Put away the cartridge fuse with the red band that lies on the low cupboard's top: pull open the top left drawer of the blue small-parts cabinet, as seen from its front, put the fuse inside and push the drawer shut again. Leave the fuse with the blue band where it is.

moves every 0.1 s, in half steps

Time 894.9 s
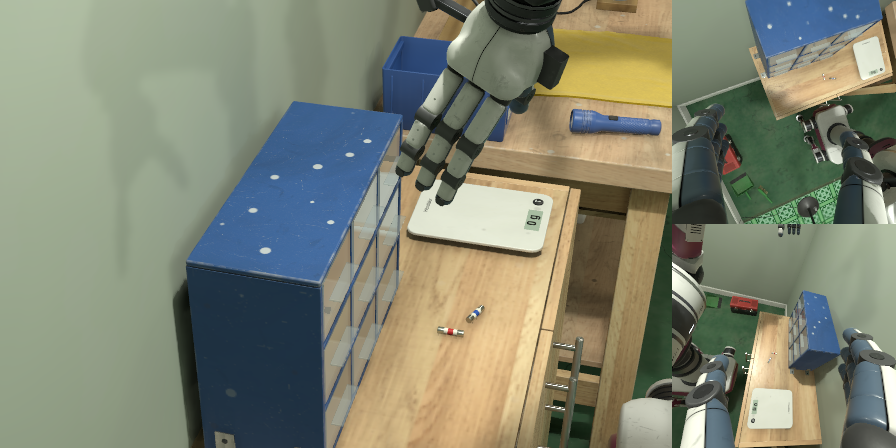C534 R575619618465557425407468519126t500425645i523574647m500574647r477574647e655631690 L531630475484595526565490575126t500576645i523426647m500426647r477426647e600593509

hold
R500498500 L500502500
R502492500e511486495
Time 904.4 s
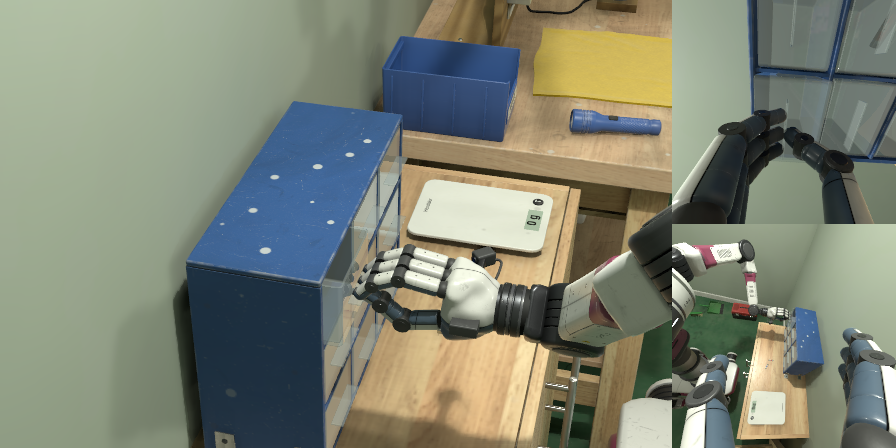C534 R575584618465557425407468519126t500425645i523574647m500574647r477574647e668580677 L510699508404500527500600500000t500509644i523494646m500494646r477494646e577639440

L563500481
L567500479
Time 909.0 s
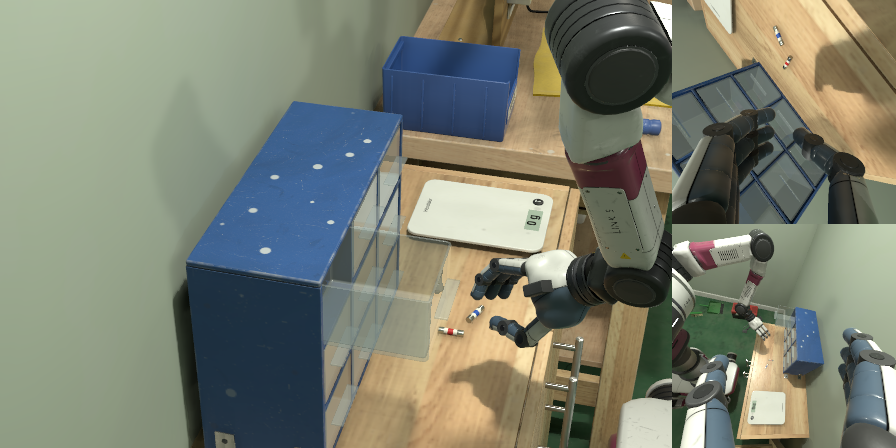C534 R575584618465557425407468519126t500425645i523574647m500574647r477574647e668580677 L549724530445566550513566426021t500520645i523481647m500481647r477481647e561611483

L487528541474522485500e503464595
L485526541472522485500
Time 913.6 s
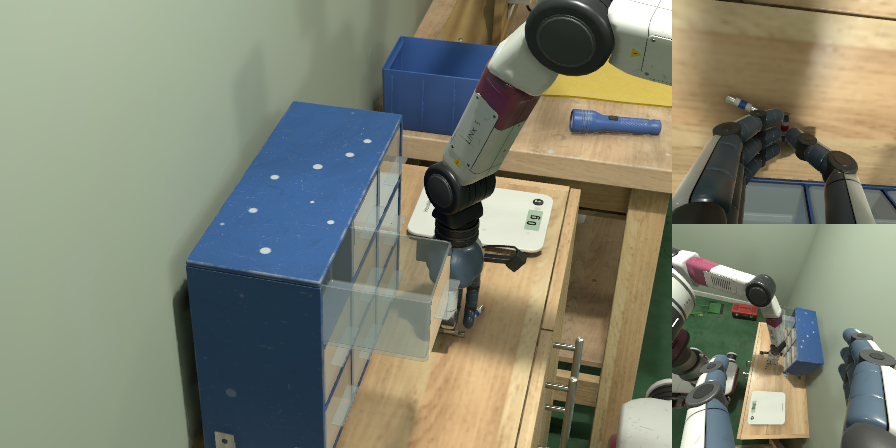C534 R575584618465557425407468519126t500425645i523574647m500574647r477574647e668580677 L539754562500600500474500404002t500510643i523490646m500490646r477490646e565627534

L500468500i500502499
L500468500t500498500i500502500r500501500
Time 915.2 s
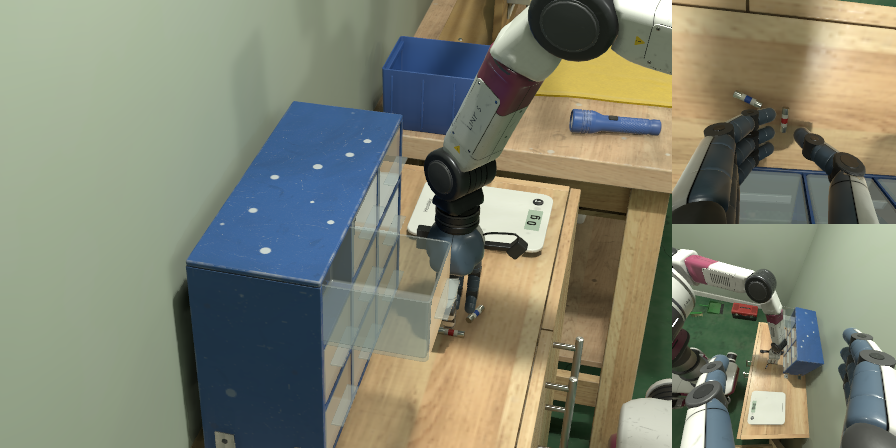C534 R575584618465557425407468519126t500425645i523574647m500574647r477574647e668580677 L539751562500600500473500404021t500520645i523482647m500482647r477482647e565623534

L500540500
L500534500
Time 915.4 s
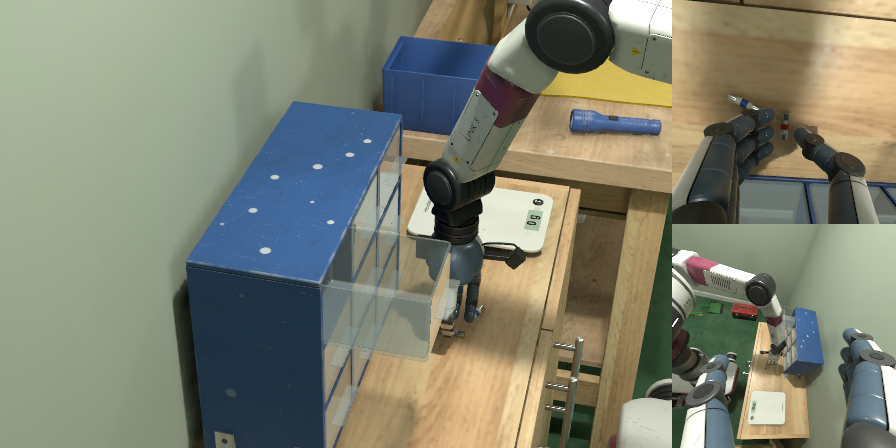C534 R575584618465557425407468519126t500425645i523574647m500574647r477574647e668580677 L539755562500600500473500404021t500520645i523482647m500482647r477482647e565627534

L500524500
L500514500
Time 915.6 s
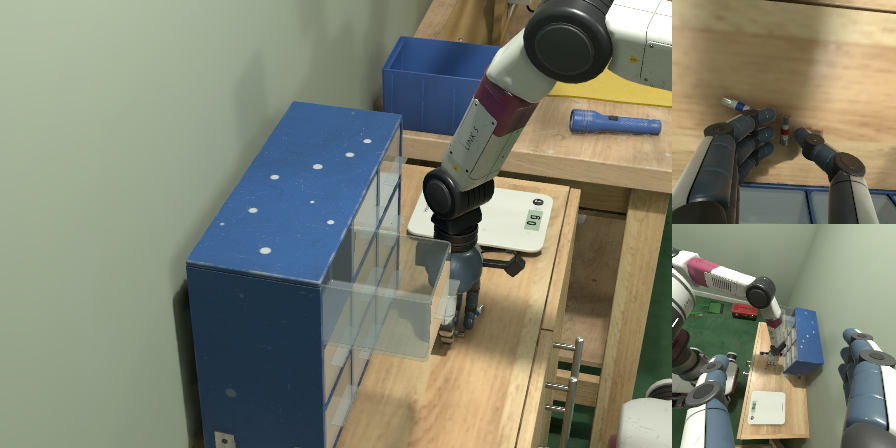C534 R575584618465557425407468519126t500425645i523574647m500574647r477574647e668580677 L539757562500600500473500404021t500520645i523482647m500482647r477482647e565630534

Lt500495500i500505500m500505500r500504500
L502510498r500505500
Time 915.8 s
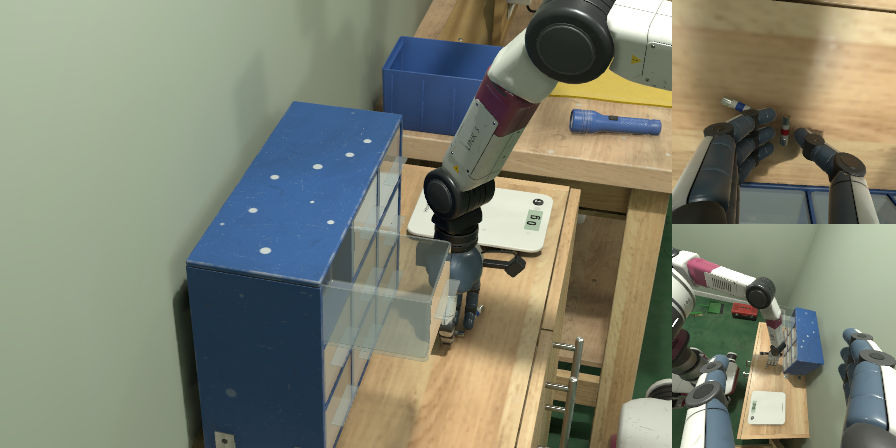C534 R576584618465557425407468519126t500425645i523574647m500574647r477574647e668580677 L539757562500600500473500404020t500520645i523482647m500482647r477482647e565630534

Li500505500m500505500r500505500
Lt500494500i500506500m500505500r500505500
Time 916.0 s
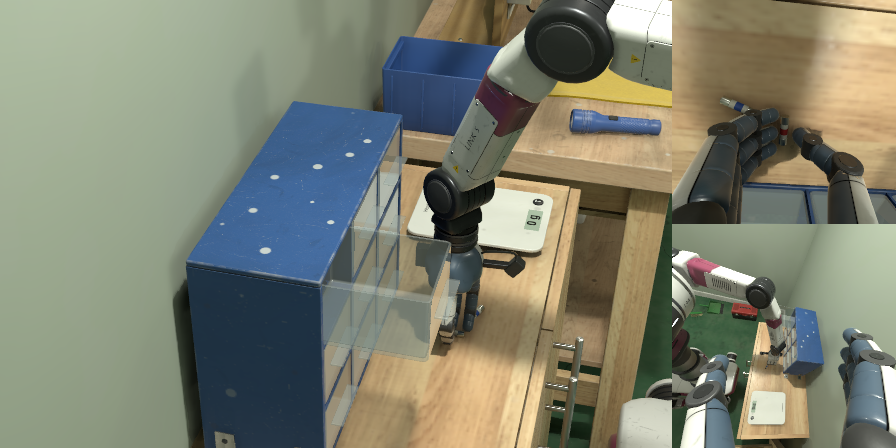C534 R576584618465557425407468519126t500425645i523574647m500574647r477574647e668580677 L539757562500600500473499404015t500518645i523486647m500486647r477486647e565630534

Lm500504500r500504500
Lt500494500
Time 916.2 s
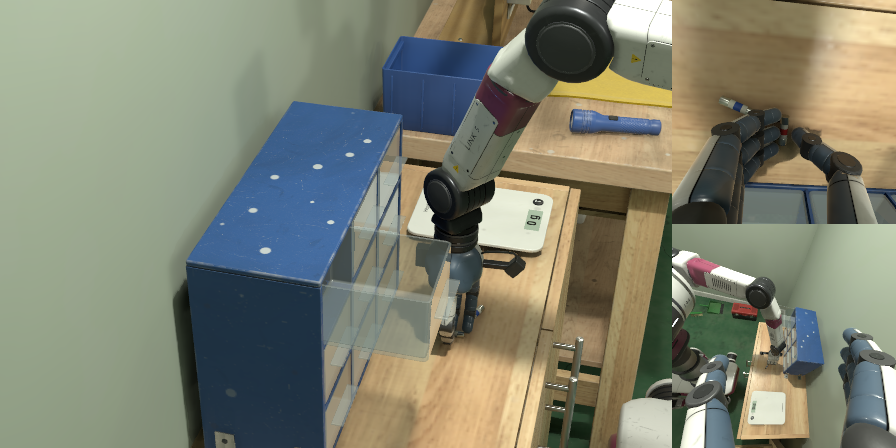C534 R576584618465557425407468519126t500425645i523574647m500574647r477574647e668580677 L538757562500600499473499404012t500518645i523488647m500488647r477488647e565629535

Lt500497499r500501500
L504510504t500494498i500503499m500503499r500502499
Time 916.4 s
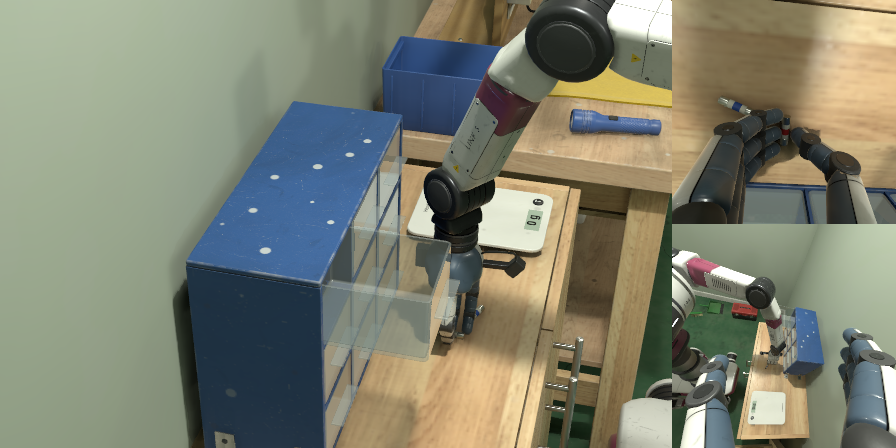C534 R576584618465557425407468519126t500425645i523574647m500574647r477574647e668580677 L538757562500600499473499404010t500517646i523490647m500489647r477489647e565629535

L504508504t500492497m500503499r500503499
Lt500493498
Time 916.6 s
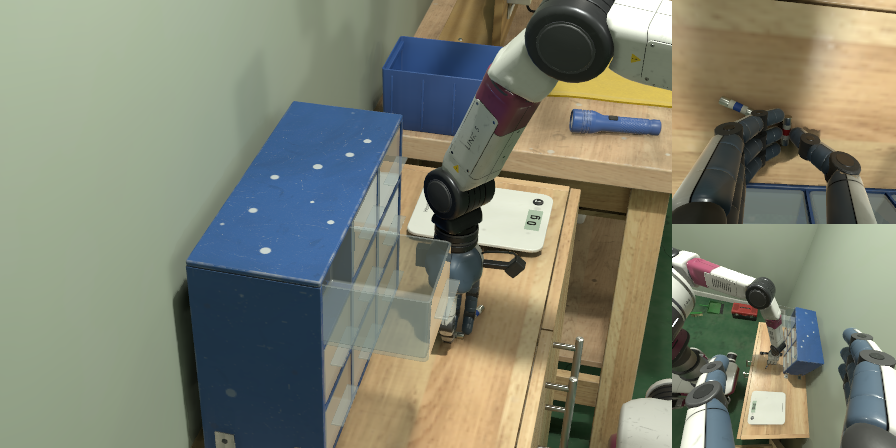C534 R576584618465557425407468519126t500425645i523574647m500574647r477574647e668580677 L539758562500600499473499404005t500514644i523492646m500491646r477491646e565630535

L502504500
L502500500
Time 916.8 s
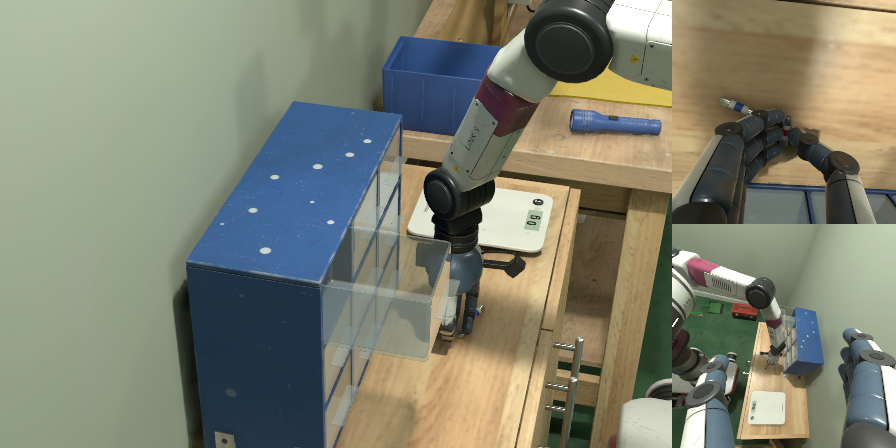C534 R576584618465557425407468519126t500425645i523574647m500574647r477574647e668580677 L539758562500600500473499404004t500513644i523492646m500491646r477492646e565630535

L502498500i500502499m500502499
L502492500m500503499r500501500
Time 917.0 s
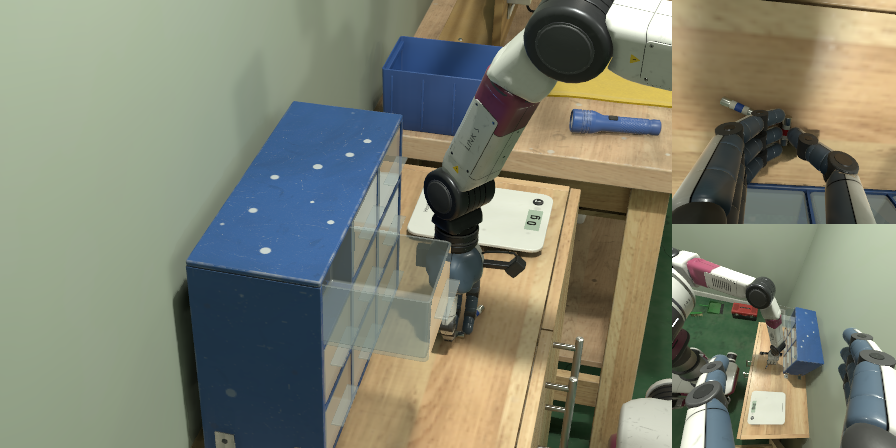C534 R575584618465557425407468519126t500425645i523574647m500574647r477574647e668580677 L539757562500600500473500404004t500513644i523492646m500490646r477492646e565629534

L500484500
L500474500m500504499
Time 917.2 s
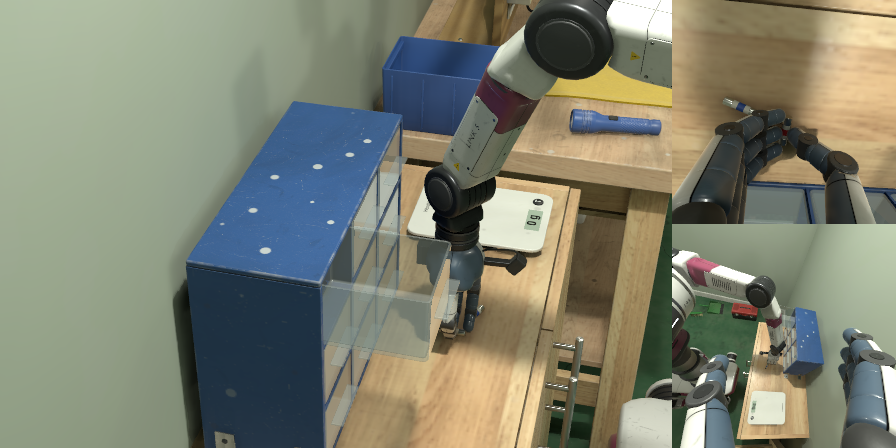C534 R575584618465557425407468519126t500425645i523574647m500574647r477574647e668580677 L539756562500600500473500404004t500513644i523492646m500490646r477492646e565628534

L498468500i500501500
L500468500
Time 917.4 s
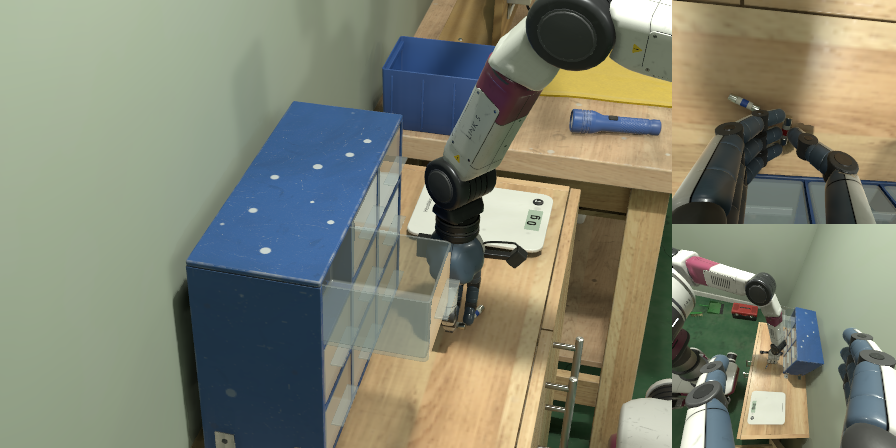C534 R575584618465557425407468519126t500425645i523574647m500574647r477574647e668580677 L539753562500600500473500404004t500513644i523492646m500491647r477492646e565625534

L500472500
L500482500
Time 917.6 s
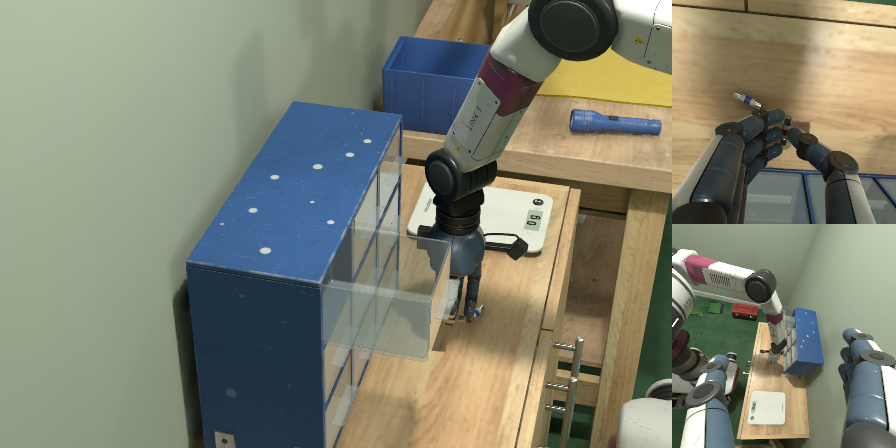C534 R575584618465557425407468519126t500425645i523574647m500574647r477574647e668580677 L539750562500600500473500404004t500513644i523492646m500491647r477493646e566622533

hold
hold
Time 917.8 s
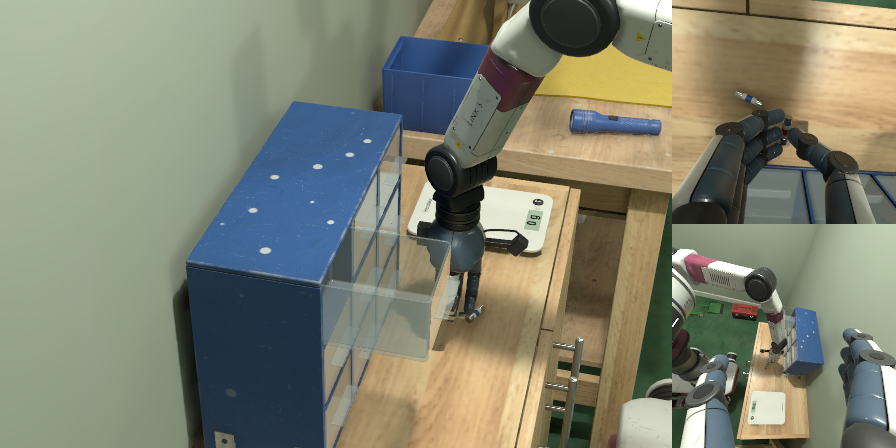C534 R575584618465557425407468519126t500425645i523574647m500574647r477574647e668580677 L539748562500600500473500404004t500513644i523492646m500491647r477493646e566621533

hold
L499492494502504504500
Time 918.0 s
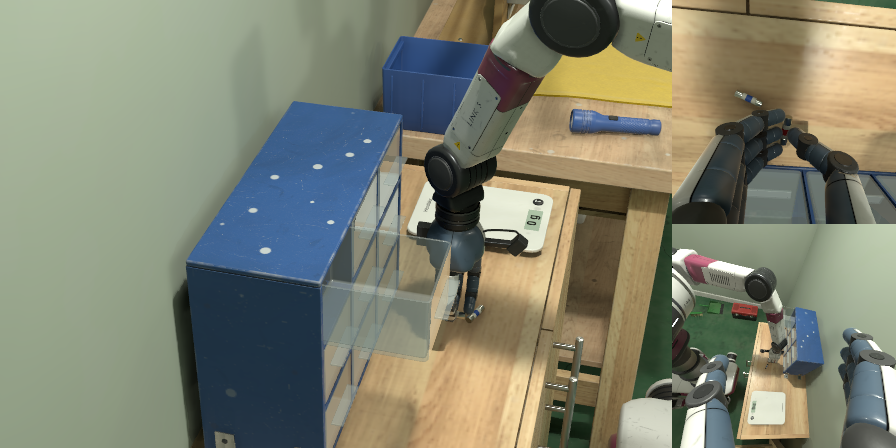C534 R575584618465557425407468519126t500425645i523574647m500574647r477574647e668580677 L539748562500600500473500404004t500513644i523492646m500491647r477493646e566621533

L495480487505506511500
L490466479508510517500
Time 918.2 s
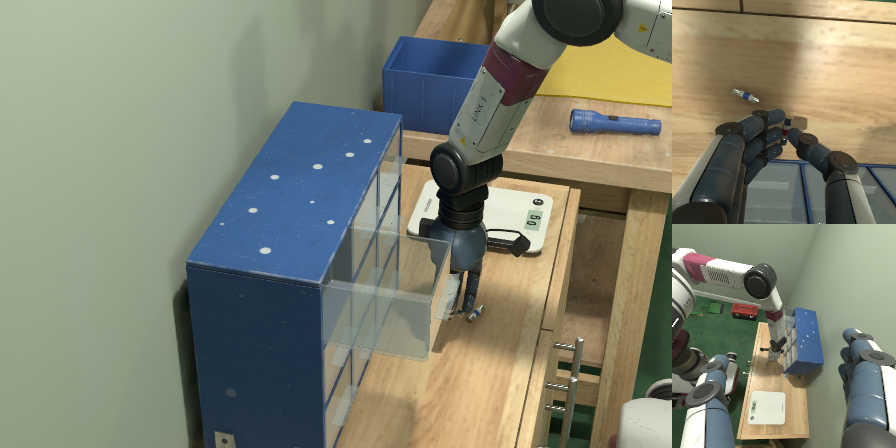C534 R575584618465557425407468519126t500425645i523574647m500574647r477574647e668580677 L538746561496600502471501404004t500513644i523492646m500491647r477493646e566618533

L487452470509514523500
L484434464509516527500
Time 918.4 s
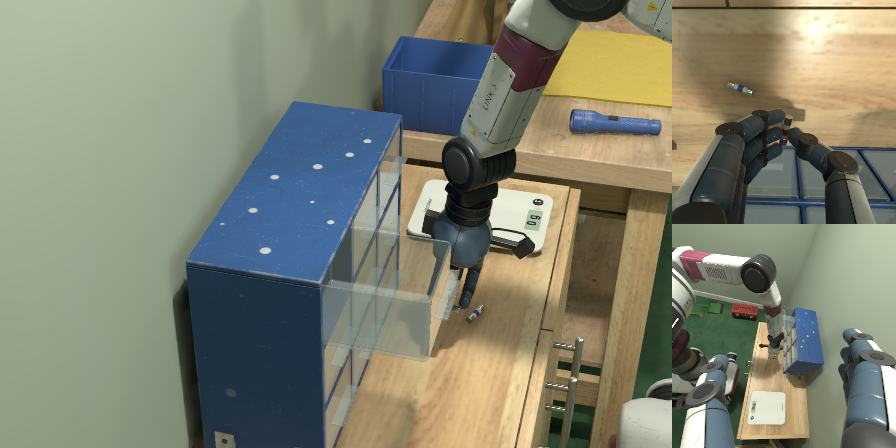C534 R575584618465557425407468519126t500425645i523574647m500574647r477574647e668580677 L537742558488599506466501406004t500513644i523492646m500491647r477493646e568611533

L482420460507518529500
L482410462505520529500
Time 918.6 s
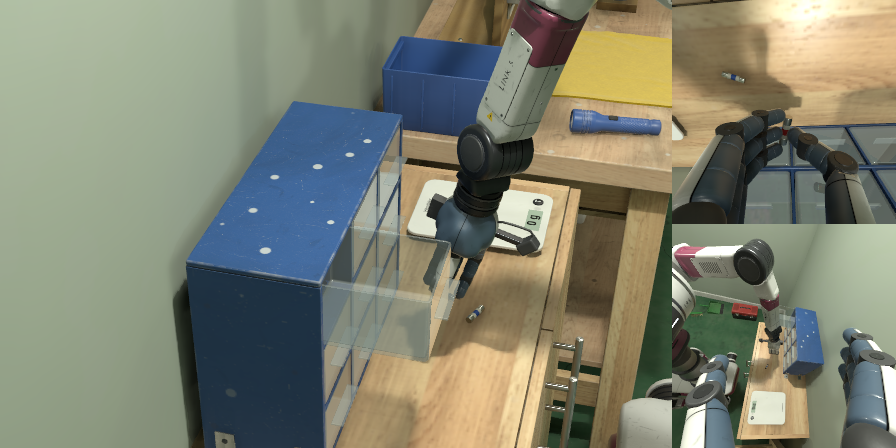C534 R575584618465557425407468519126t500425645i523574647m500574647r477574647e668580677 L534731553476596511458499409004t500513644i523492646m500491647r477493646e573602535

L482404462503520525500
L480400464500518520500
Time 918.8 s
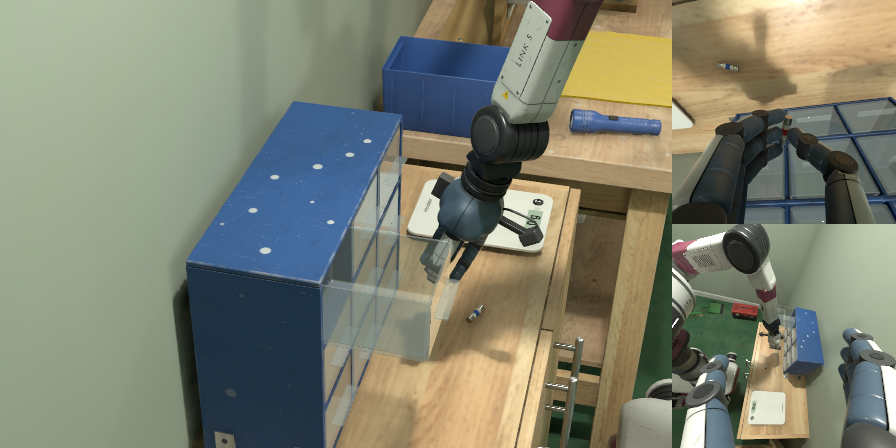C534 R575584618465557425407468519126t500425645i523574647m500574647r477574647e668580677 L532720549468594514451496413004t500513644i523492646m500491647r477493646e578593535

L478400463498518516500
L478402463495518511500m500505498
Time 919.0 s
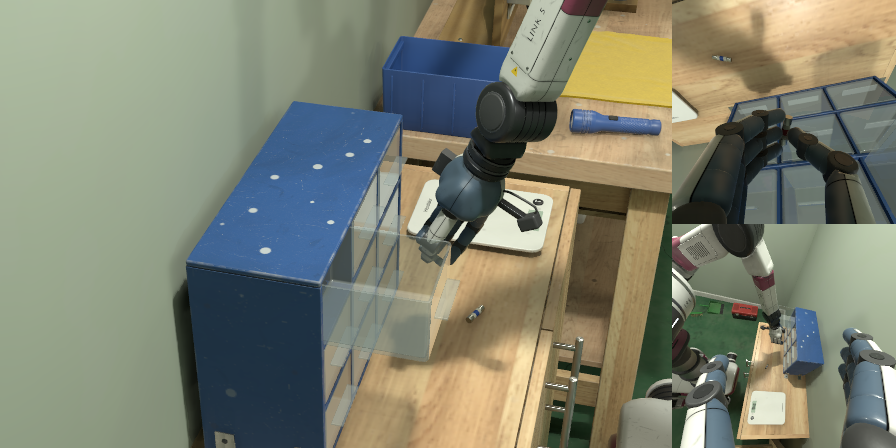C534 R575584618465557425407468519126t500425645i523574647m500574647r477574647e668580677 L530709545464592515446492416004t500513644i523492646m500491647r477493646e582585531

L478402461493520509500
L476404459489520505500
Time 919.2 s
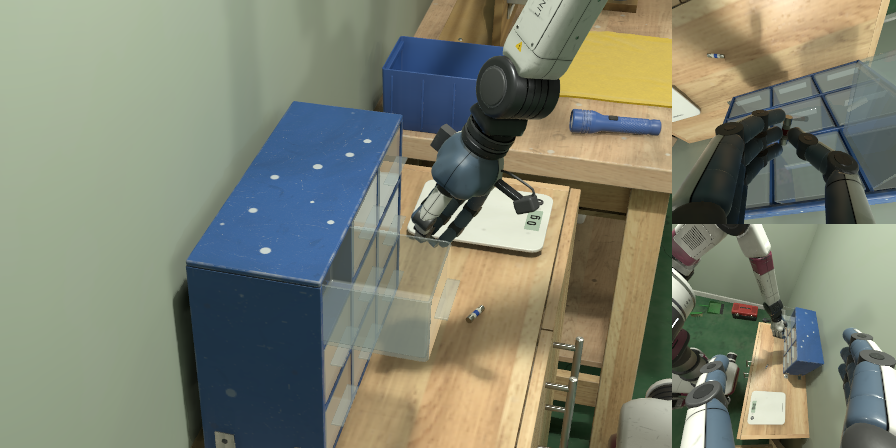C534 R575584618465557425407468519126t500425645i523574647m500574647r477574647e668580677 L527698541462591515440488421004t500513644i523492646m500491647r477493646e585577522

L473408455488520499500
L466414446487522492500e495478330
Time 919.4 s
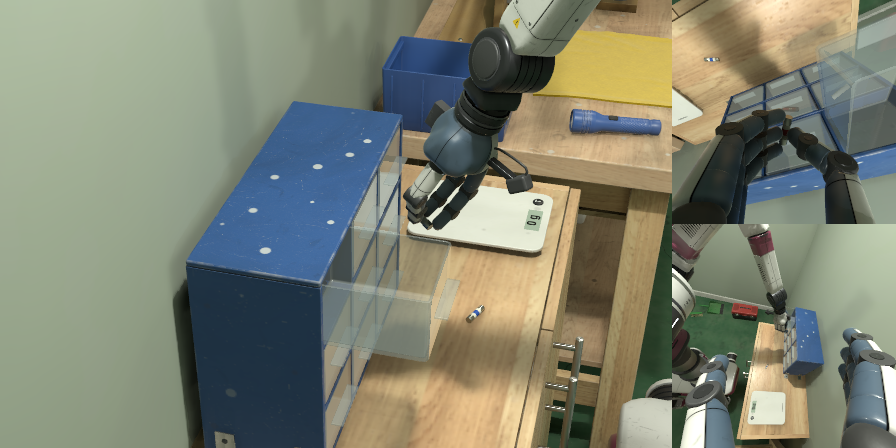C534 R576584618465557425407468519126t500425645i523574647m500574647r477574647e668580677 L525691537463592514436485425004t500513644i523492646m500491646r477493646e586571508

L463422435483524486500
L462440429482524480500
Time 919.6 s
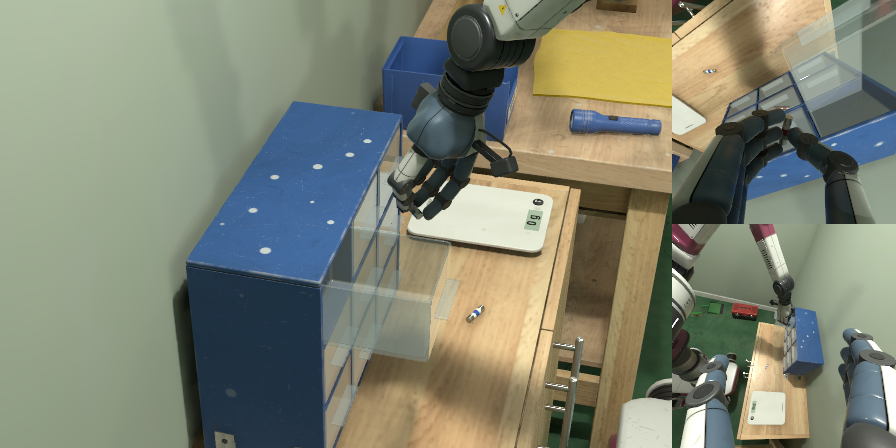C534 R575584618465557425407468519126t500425645i523574647m500574647r477574647e668580677 L522682530468594512428484432004t500513644i523492646m500491646r477493646e585571489

L460458427483522476500
L460478427485520472500
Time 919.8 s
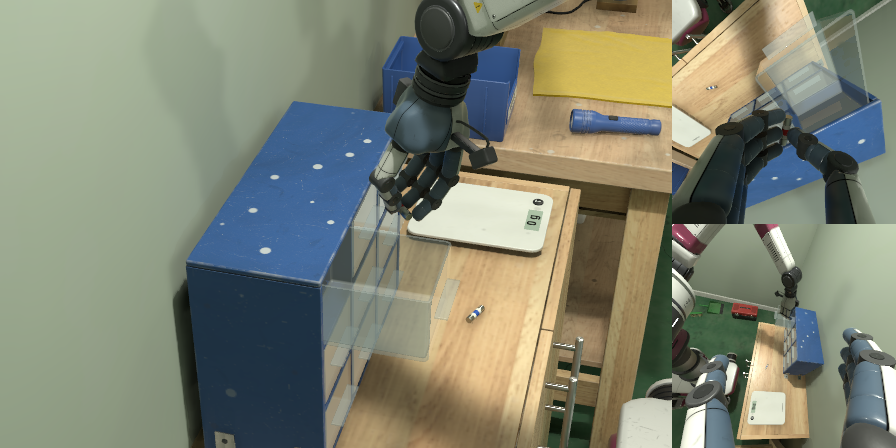C534 R576584618465557425407468519126t500425645i523574647m500574647r477574647e668580677 L517676520480598507420488441004t500513644i523492646m500491646r477493646e583576477

L462496427485520472500
L466518430487518472500
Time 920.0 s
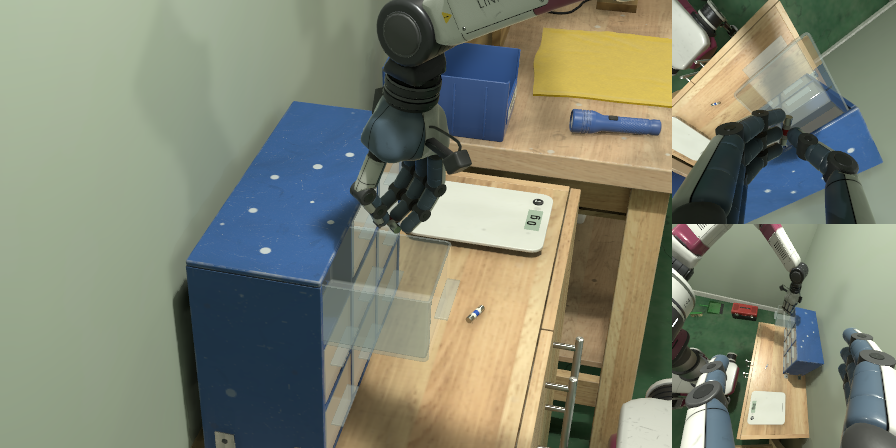C534 R575584618465557425407468519126t500425645i523574647m500574647r477574647e668580677 L513677512491600503415494448004t500513644i523492646m500491646r477493646e579582472

L471534440491514477500
L482548464494508485500
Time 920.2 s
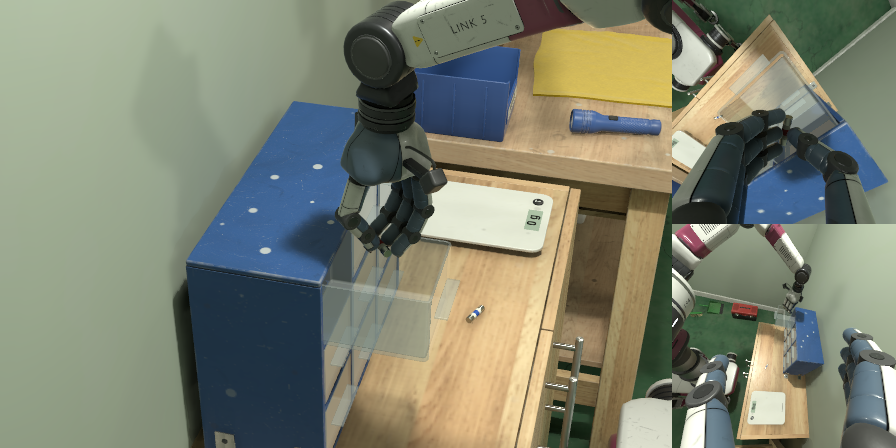C534 R575584618465557425407468519126t500425645i523574647m500574647r477574647e668580677 L511680507498600501413499451004t500513644i523492646m500491646r477493646e575588471

L493556487
L500560500
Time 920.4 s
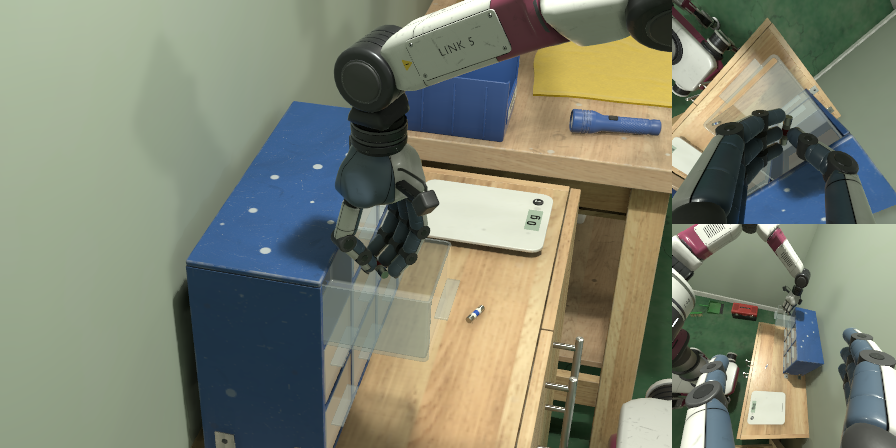C534 R575584618465557425407468519126t500425645i523574647m500574647r477574647e668580677 L510687505501600500412501452004t500513644i523492646m500491646r477493646e572591472

L500562502
L500562500
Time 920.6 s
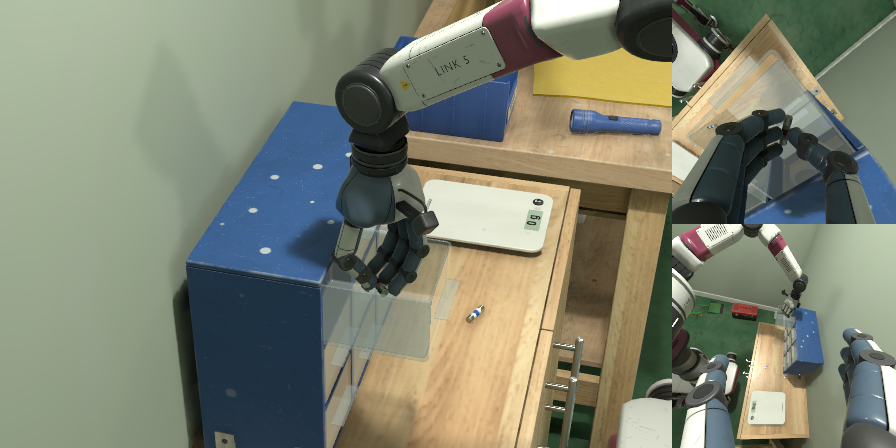C534 R575584618465557425407468519126t500425645i523574647m500574647r477574647e668580677 L510694506500600500412500452004t500513644i523492646m500491646r477493646e570594473

L500560498
L500550500
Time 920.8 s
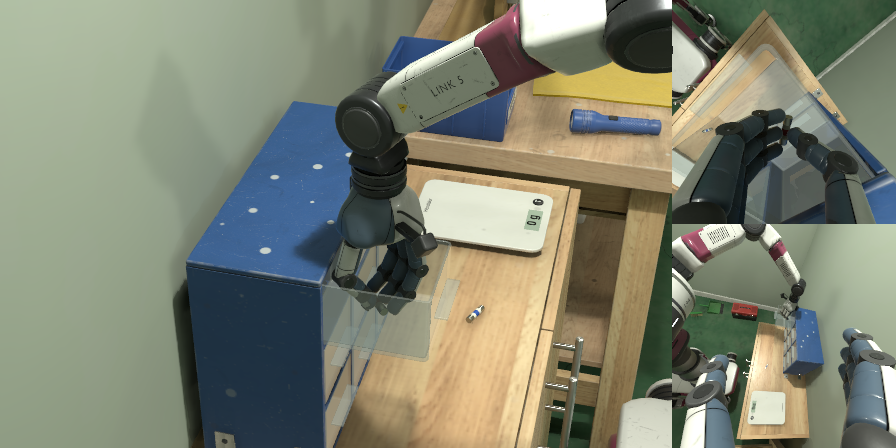C534 R575584618465557425407468519126t500425645i523574647m500574647r477574647e668580677 L510700505500600500412500452004t500513644i523492646m500491646r477493646e568597474

L500536500
L500526500
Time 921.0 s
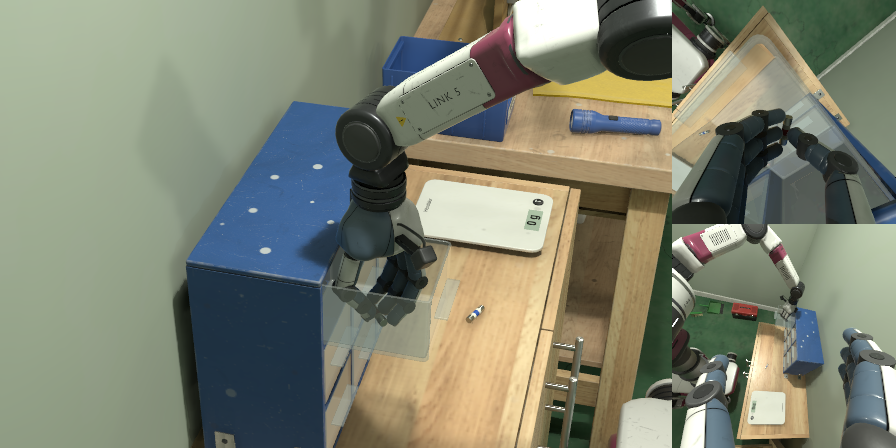C534 R575584618465557425407468519126t500425645i523574647m500574647r477574647e668580677 L510704505500600500412500452004t500513644i523492646m500491646r477493646e567599474

L500518500t500498499m500504498
L500510500t500499500i500501500m500501500
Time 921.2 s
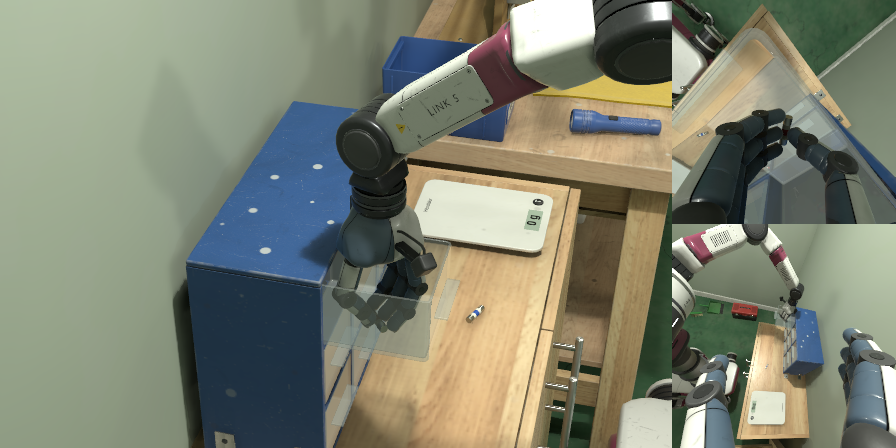C534 R575584618465557425407468519126t500425645i523574647m500574647r477574647e668580677 L510705505500600500412500452004t500513644i523492646m500491646r477493646e566600475

Lt500501500i500499500m500499500r500499500
Lt500502500i500497500m500498500r500497500
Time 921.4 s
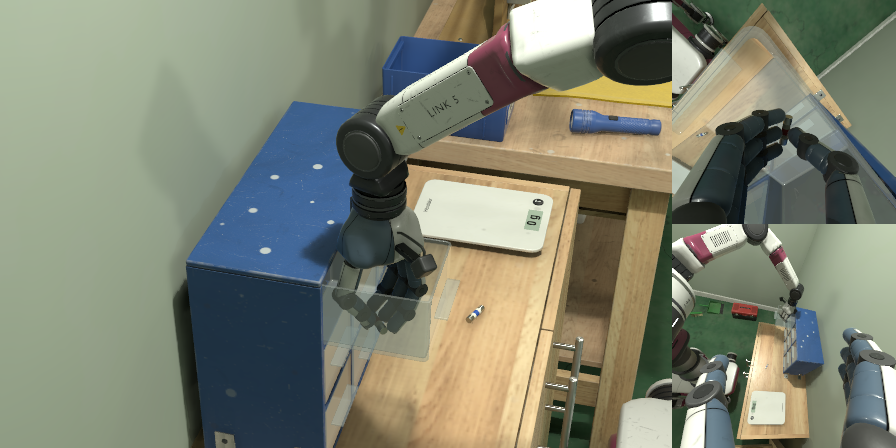C534 R575584618465557425407468519126t500425645i523574647m500574647r477574647e668580677 L510706505500600500412500452006t500514645i523492646m500490647r477492646e566600475

Lt500504500i500496500m500496500r500496500
Lt500504500i500496500m500496500r500496500
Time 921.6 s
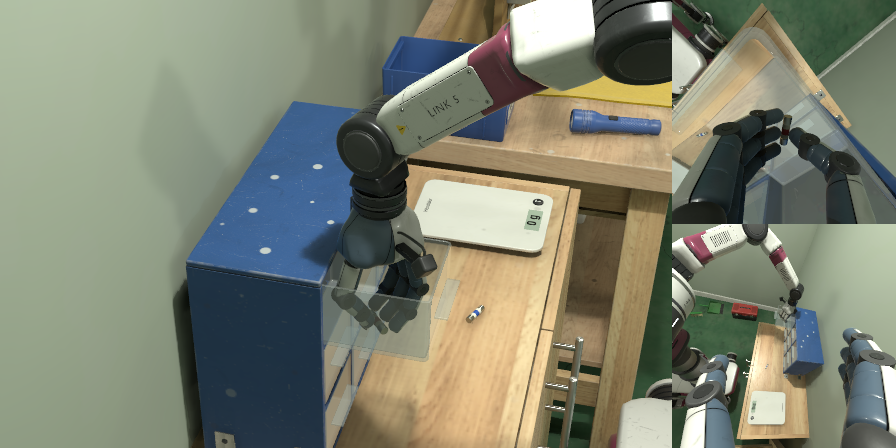C534 R575584618465557425407468519126t500425645i523574647m500574647r477574647e668580677 L510706505500600500412500452008t500515645i523490646m500489647r477490646e566600475

Lt500502500i500495500m500495500r500495500
Lt500501500i500495500r500495500
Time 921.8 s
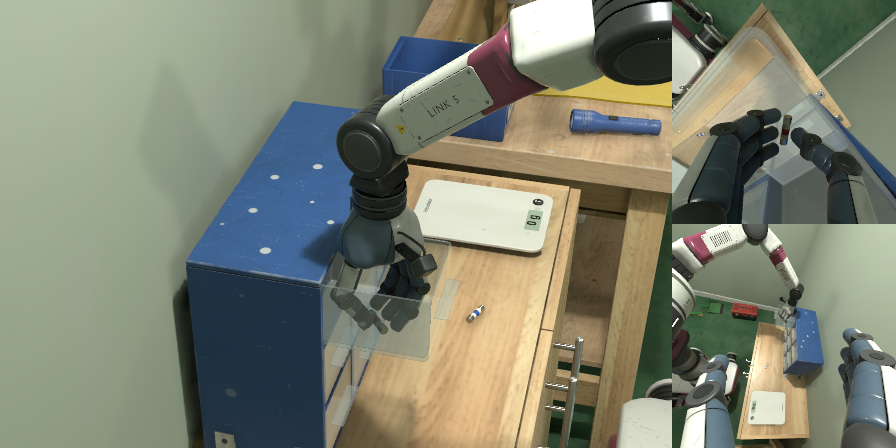C534 R575584618465557425407468519126t500425645i523574647m500574647r477574647e668580677 L510706505500600500412500452014t500517645i523487646m500485647r477487646e566600475

Lr500496501
hold
hold
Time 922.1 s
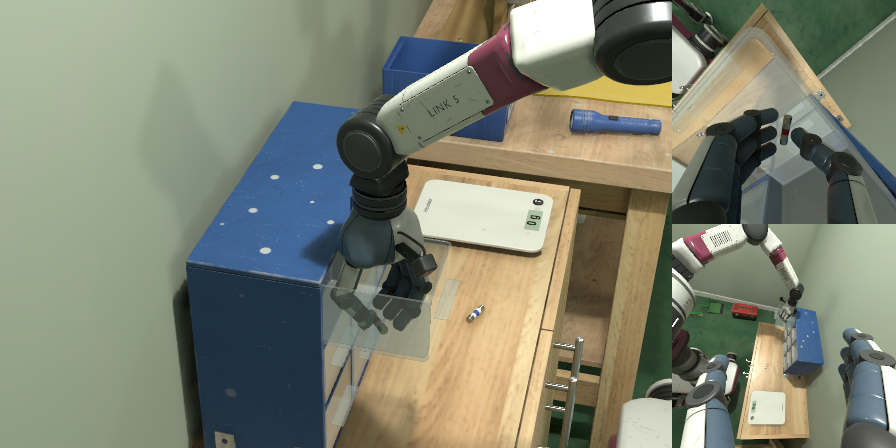C534 R575584618465557425407468519126t500425645i523574647m500574647r477574647e668580677 L510706505500600500412500452015t500517645i523484646m500484647r477485646e566600475

L500482500
L500462500t500501500
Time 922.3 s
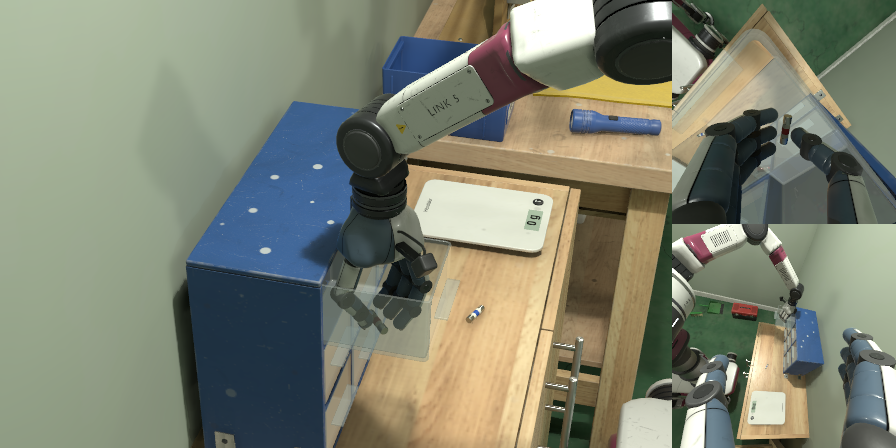C534 R575584618465557425407468519126t500425645i523574647m500574647r477574647e668580677 L510705505500600500412500452015t500517645i523484646m500484647r477484647e567599475

L500440500
L500426500
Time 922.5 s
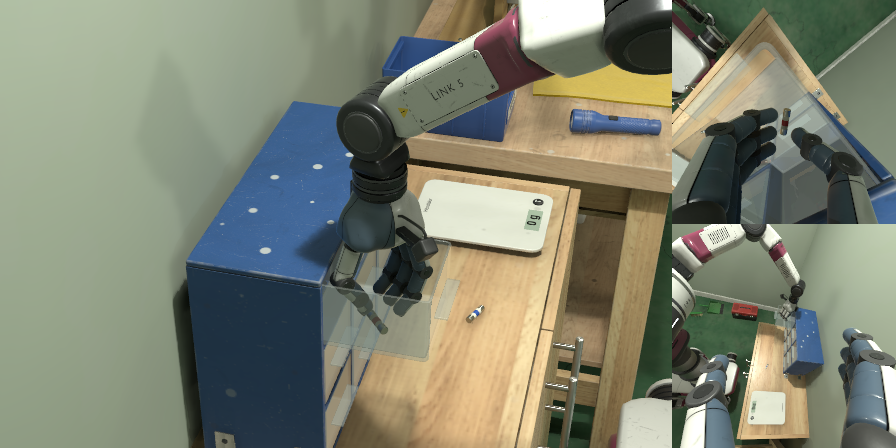C534 R575584618465557425407468519126t500425645i523574647m500574647r477574647e668580677 L510698505500600500412500452016t500518645i523484646m500484647r477484647e569596474

L500416502
L506416501500500502500
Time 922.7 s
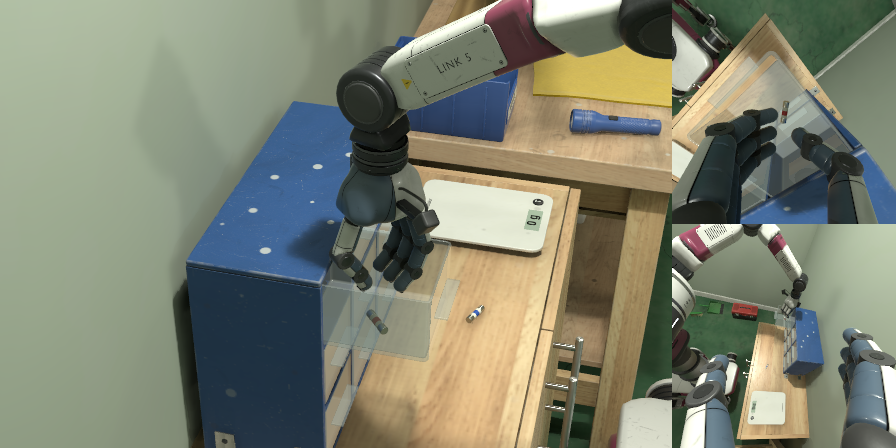C534 R575584618465557425407468519126t500425645i523574647m500574647r477574647e668580677 L510692505500600500412500452016t500518645i523484646m500484647r477484647e571592473

L537434494503500510500
L570460486506500521500e573438440
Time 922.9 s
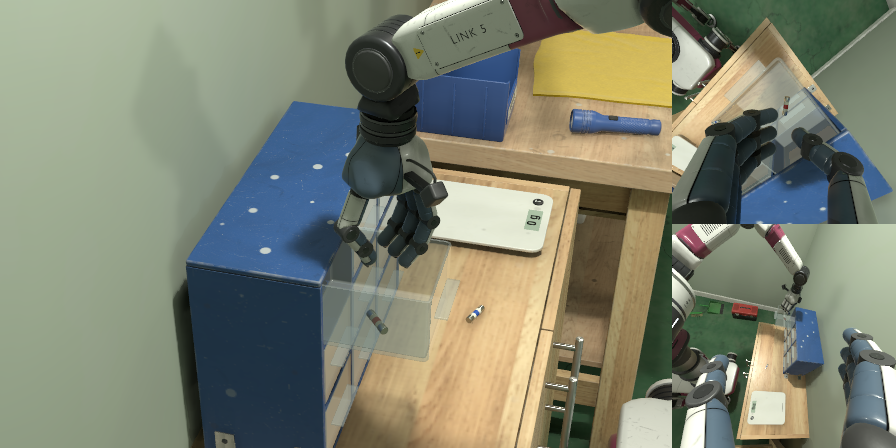C534 R575584618465557425407468519126t500425645i523574647m500574647r477574647e668580677 L511683505498600500412498452016t500518645i523484646m500484647r477484647e577586470

L597486481509500529500
L604506484511500531500
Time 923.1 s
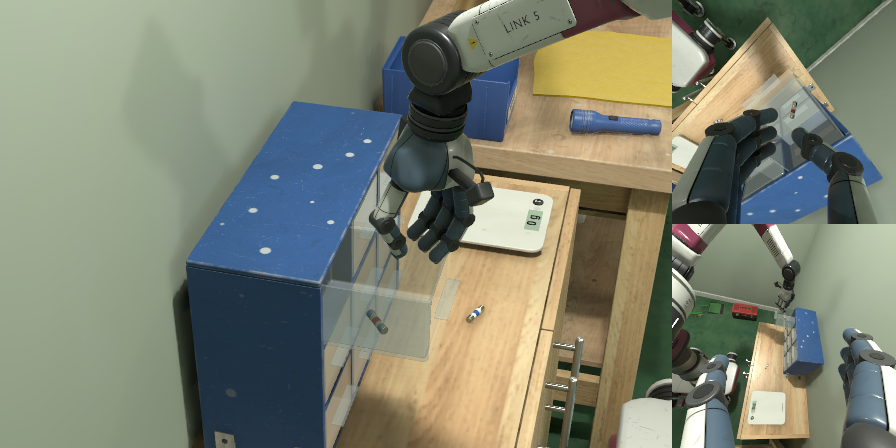C534 R575584618465557425407468519126t500425645i523574647m500574647r477574647e668580677 L523680503485599504413489452016t500518645i523484646m500484647r477484647e586579463

L584520491509500525500
L555528496506500519500
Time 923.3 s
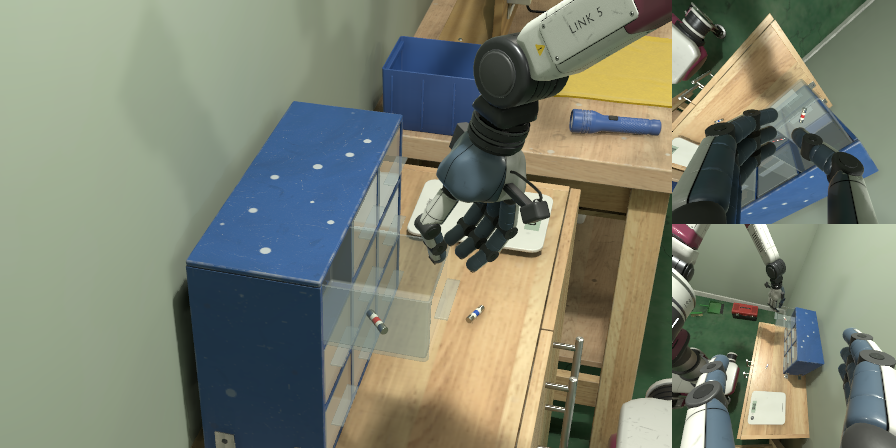C534 R576584618465557425407468519126t500425645i523574647m500574647r477574647e668580677 L532681502474596507415481451016t500518645i523484646m500484647r477484647e594573462

L537532496504500515500e515466548
L531532495502500516500e506460593
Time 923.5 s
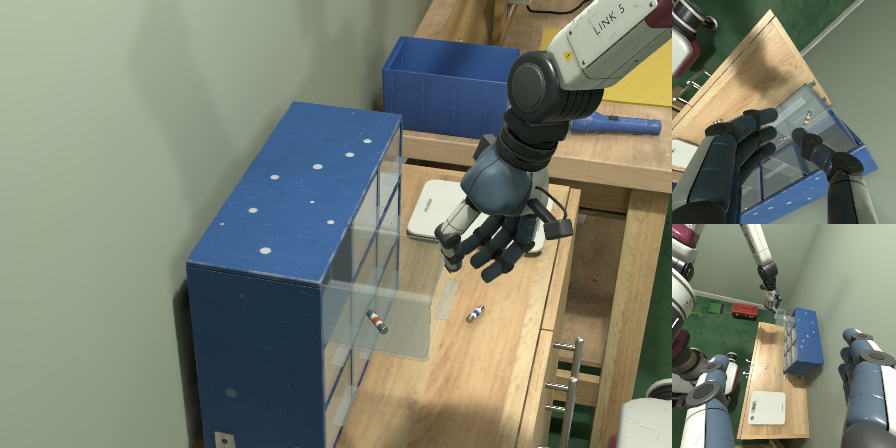C534 R575584618465557425407468519126t500425645i523574647m500574647r477574647e668580677 L536685502468594509416477451016t500518645i523484646m500484647r477484647e596569467

L534536498503502510500e493482566
L521540506505502507500e479534455
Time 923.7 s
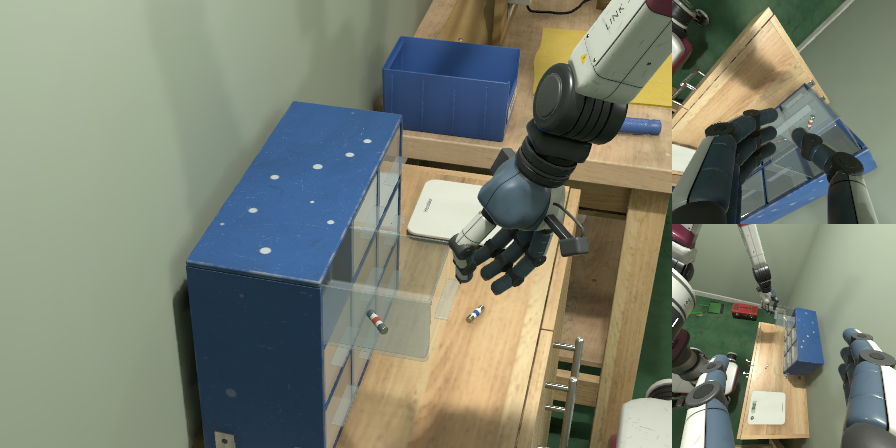C534 R576584618465557425407468519126t500425645i523574647m500574647r477574647e668580677 L539688502464593510417473451016t500518645i523484646m500484647r477484647e596566476

L495538507505500511500e470568394
L473524505e472550441
